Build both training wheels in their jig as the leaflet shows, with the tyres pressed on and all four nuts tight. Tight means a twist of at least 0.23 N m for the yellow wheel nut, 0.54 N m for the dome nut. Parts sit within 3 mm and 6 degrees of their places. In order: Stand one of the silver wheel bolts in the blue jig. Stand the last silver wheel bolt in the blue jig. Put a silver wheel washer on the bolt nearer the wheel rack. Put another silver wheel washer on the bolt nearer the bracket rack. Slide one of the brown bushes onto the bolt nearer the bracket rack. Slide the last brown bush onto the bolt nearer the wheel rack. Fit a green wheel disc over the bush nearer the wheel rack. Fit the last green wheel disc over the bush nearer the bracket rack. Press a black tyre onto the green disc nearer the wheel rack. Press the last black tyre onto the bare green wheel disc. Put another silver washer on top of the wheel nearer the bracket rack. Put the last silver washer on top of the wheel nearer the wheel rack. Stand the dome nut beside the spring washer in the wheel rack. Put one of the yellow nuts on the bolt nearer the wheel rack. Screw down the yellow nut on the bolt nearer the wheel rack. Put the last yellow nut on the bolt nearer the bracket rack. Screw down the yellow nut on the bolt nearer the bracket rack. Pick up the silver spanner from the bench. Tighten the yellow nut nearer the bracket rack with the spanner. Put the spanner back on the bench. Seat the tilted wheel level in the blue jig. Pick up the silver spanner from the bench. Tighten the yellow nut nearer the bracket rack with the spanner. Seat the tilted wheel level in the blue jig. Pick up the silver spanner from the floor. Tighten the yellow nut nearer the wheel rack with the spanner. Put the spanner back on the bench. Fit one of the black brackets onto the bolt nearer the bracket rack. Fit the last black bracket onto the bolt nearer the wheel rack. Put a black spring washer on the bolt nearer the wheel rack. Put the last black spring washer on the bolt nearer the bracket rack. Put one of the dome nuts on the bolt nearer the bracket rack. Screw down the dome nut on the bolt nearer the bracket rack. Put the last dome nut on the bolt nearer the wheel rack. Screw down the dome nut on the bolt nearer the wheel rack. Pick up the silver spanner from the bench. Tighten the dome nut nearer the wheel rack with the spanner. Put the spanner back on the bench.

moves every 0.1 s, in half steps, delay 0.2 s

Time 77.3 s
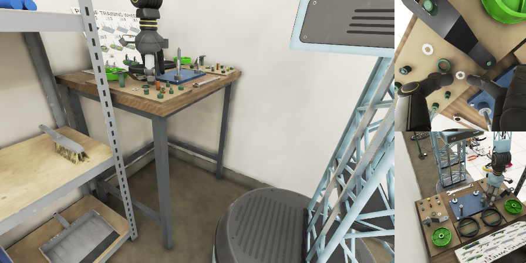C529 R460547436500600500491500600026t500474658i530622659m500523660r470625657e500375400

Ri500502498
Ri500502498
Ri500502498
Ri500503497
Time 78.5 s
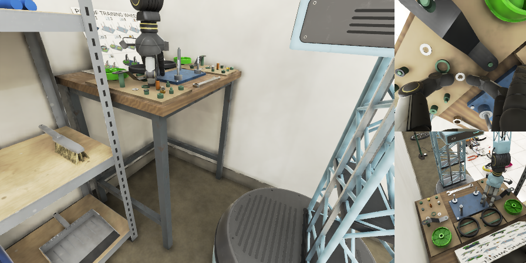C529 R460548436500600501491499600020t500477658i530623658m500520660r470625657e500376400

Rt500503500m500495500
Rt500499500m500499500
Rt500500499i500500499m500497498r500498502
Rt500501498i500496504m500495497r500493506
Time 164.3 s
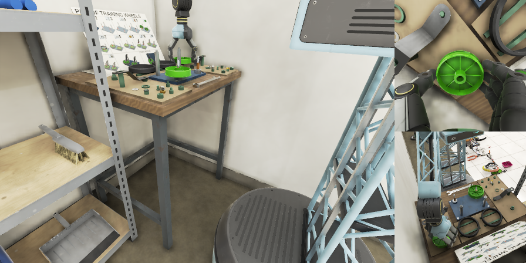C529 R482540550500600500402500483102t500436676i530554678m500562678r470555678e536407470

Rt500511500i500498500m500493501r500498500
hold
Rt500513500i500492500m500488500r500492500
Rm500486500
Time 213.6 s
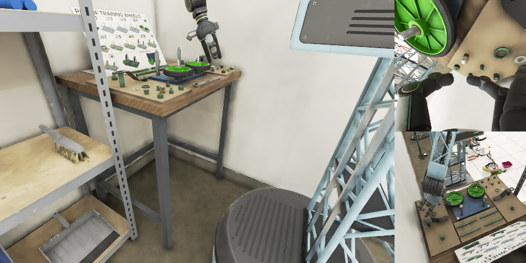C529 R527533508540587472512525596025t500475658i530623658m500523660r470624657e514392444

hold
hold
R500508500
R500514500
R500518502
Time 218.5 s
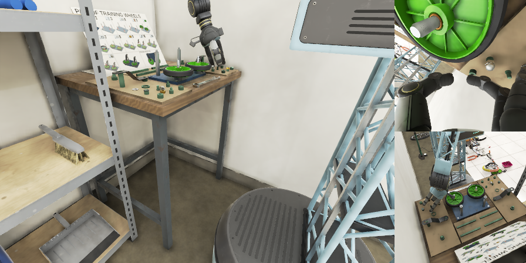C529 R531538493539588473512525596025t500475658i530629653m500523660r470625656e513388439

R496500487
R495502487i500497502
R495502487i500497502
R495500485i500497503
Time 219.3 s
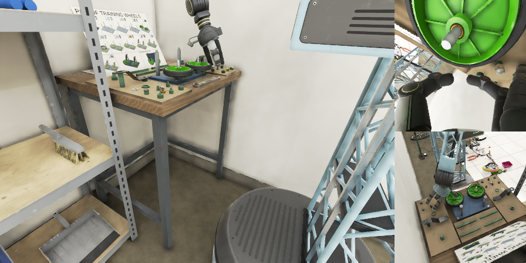C529 R529538487539588474512524596025t500475658i530622659m500523660r470625656e512385435

R496502487i500502497
Ri500500499
Ri500500499
Ri500499500
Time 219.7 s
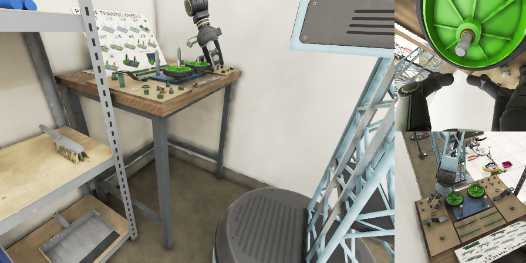C529 R528538485539588473512524596025t500475658i530624656m500523660r470625656e512385434

Ri500501499
Ri500502499
hold
Ri500501500
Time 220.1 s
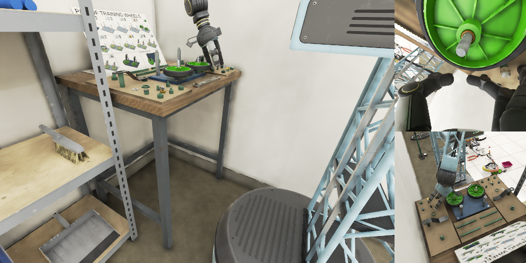C529 R528538485539588473512524596025t500475658i530623657m500523660r470625656e512385434

R500492500
R500482500
R500476500i500501500
R500474500
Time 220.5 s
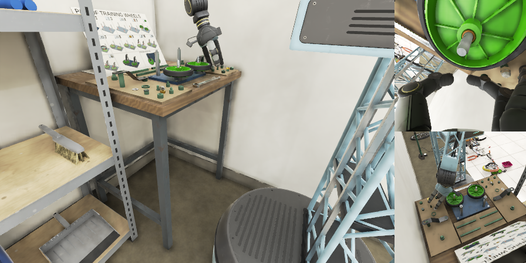C529 R528536485539588473512525596025t500475658i530625657m500523660r470625656e512384434

R500480500i500500501
hold
hold
hold
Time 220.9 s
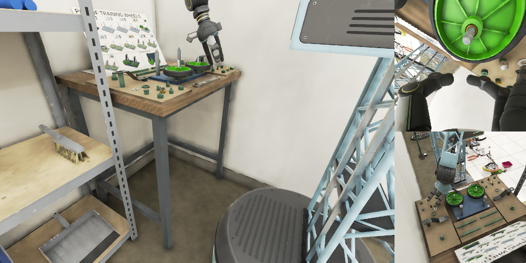C529 R528532485539588473512525596025t500475658i530625656m500523660r470625656e513382432

Ri500501499
hold
R503508507
R504514511
R505518513
R504516511
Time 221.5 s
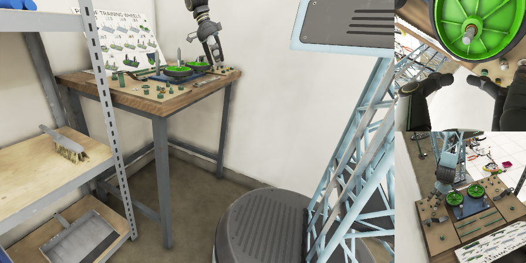C529 R528533486539588472512525596025t500475658i530623658m500523660r470625656e513383434

R503510505
R500508502
R500506500
R500506500
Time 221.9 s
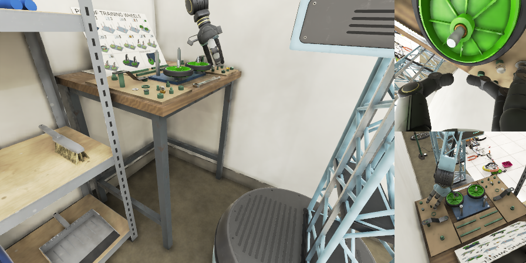C529 R529536487539588472512525596025t500475658i530623658m500523660r470625656e513385435

R500506500
R500506500
hold
R500502498
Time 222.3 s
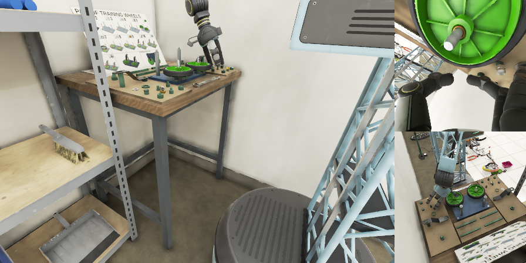C529 R529538488539588472512525596025t500475658i530624658m500523660r470625656e512386436

R499502494i500502498
R498502489
R496500487i500499500
R496500487
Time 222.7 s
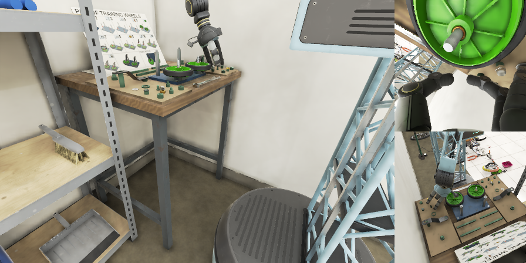C529 R529538487539588473512524596025t500475658i530624657m500523660r470625656e512386435

R496502489i500499501
R496502491i500498501
R497502493i500499500
R498498498i500500499
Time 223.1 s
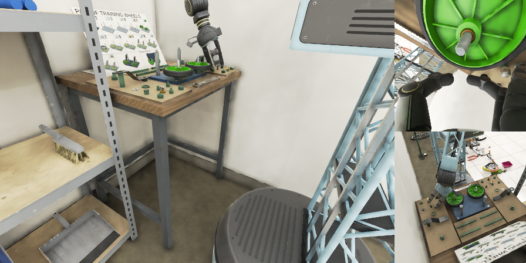C529 R528538485539588473512524596025t500475658i530622659m500523660r470625656e512385434

R500488498i500501498
R500480498i500506494
R502472498
R502474500i500506495
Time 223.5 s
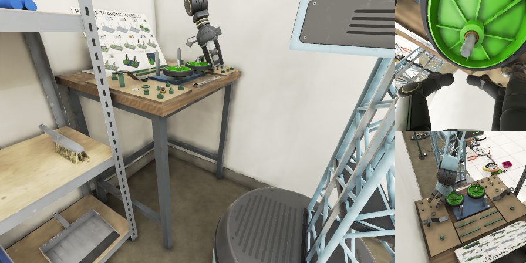C529 R528536484539588473512524596025t500475658i530618663m500523660r470625656e512383433

R500484500i500505495
Ri500505496
hold
Ri500505496
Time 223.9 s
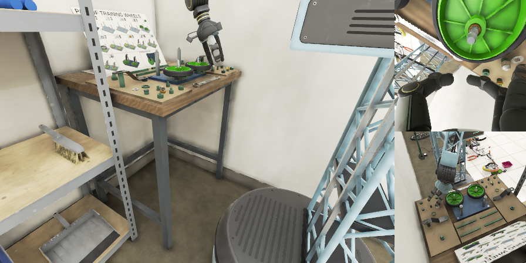C529 R528532484539588473512525596025t500475658i530622660m500523660r470625656e513381432

hold
R501496504502506502500i500502498
R500490512505514507500
R501484516508520510500
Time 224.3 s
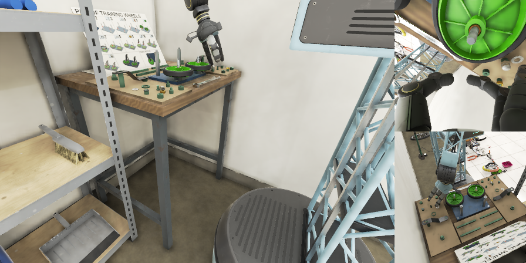C529 R528532484539588472512525596025t500475658i530625657m500523660r470625656e514381432

R503482517510522510500
R501482516511522508500
R501484516509522508500
R498488518509524508500
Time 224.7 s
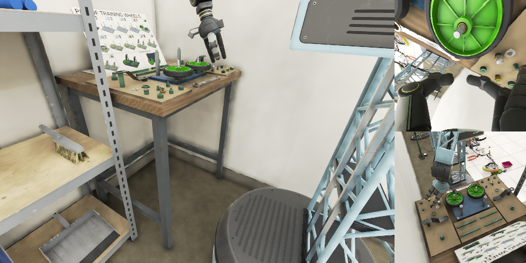C529 R528529487530591473523521595025t500475658i530625657m500523660r470625656e519377432

R500494520509530508500
R498498520509532506500
R498500520509534506500
R498500520509534506500
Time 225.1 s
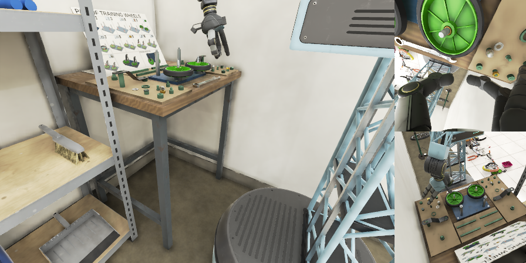C529 R527527491520594474540516590025t500475658i530625657m500523660r470625656e522375433

R502500521511534506500
R500500518511534504500
R498500518510534502500
R498500518510532502500
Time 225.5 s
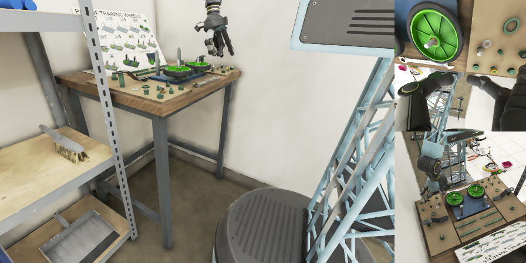C529 R527528495511597476560512579025t500475658i530625657m500523660r470625656e524374434

R498500518512532502500
R498498518512534502500
R498498518510534500500
R498500518510534500500
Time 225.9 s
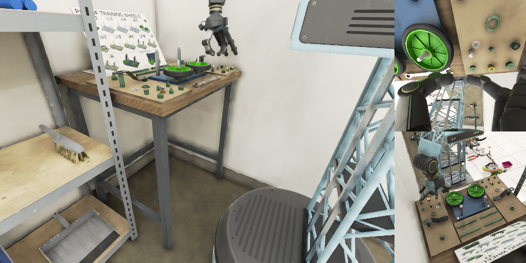C529 R526528499505598482577508563025t500475658i530625657m500523660r470625656e525374434

R498500518511534498500
R499502516511534498500
R496506518508534500500
R496508518508534500500
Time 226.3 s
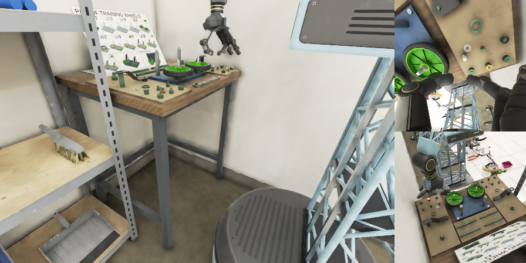C529 R526528503502599488590504543025t500475658i530625657m500523660r470625656e523374433

R498508520508534500500
R494508517507534497500
R496510518507534497500
R496510518507534497500
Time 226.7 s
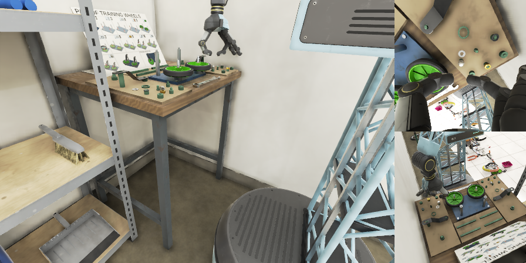C529 R525529506500600493598502520025t500475658i530625657m500523660r470625656e520376432

R494508517507536497500
R496508518507536497500
R494510517507534497500
R497514514505524497500
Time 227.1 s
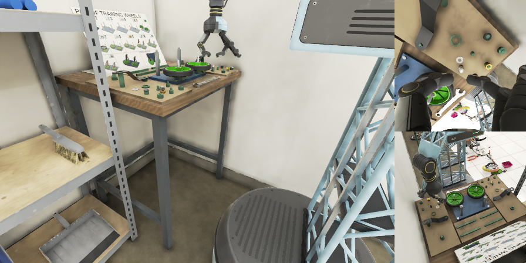C529 R524531510501600497600499495025t500475658i530625657m500523660r470625656e515380432

R498522508
R500530502
R500530502e489520512
R500520502
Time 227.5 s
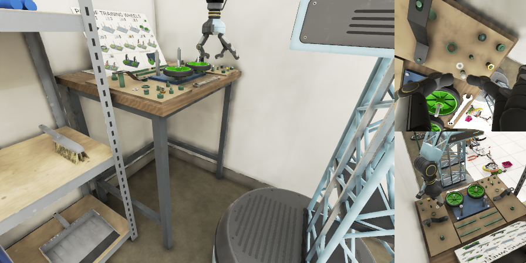C529 R523535512502600499598498481025t500475658i530625657m500523660r470625656e512384433

hold
hold
hold
R500500500
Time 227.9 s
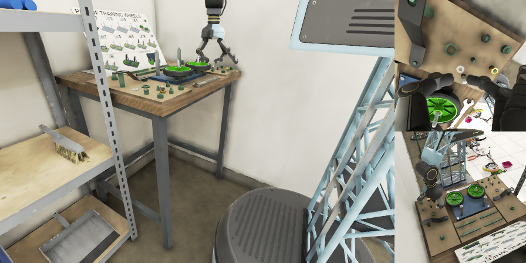C529 R523538513502600499598498481025t500475658i530625657m500523660r470625656e511386434

hold
hold
R502516500
R502530500
R502540498502502502500
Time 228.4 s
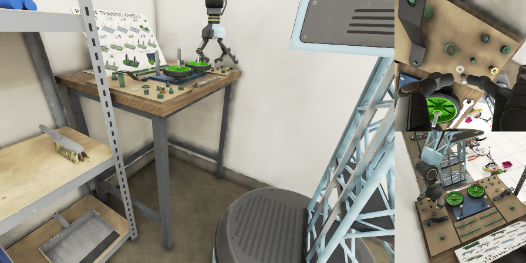C529 R523539513502600499598498481025t500475658i530625657m500523660r470625656e511386434

R502536498
R502524498
R500514500
R498508500
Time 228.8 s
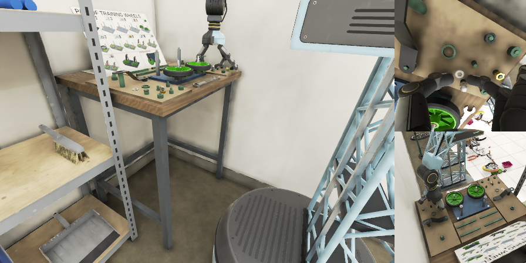C529 R524546513501600500598499480025t500475658i530625657m500523660r470625656e511390438

R500508498
R500508500
R500508500
R500504500
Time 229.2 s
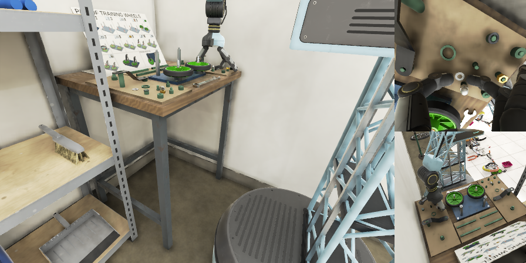C529 R524548513501600500598499480025t500475658i530625657m500523660r470625656e511391439

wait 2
Rt500503500m500497500
Rt500505500m500495500
hold
Rm500495500
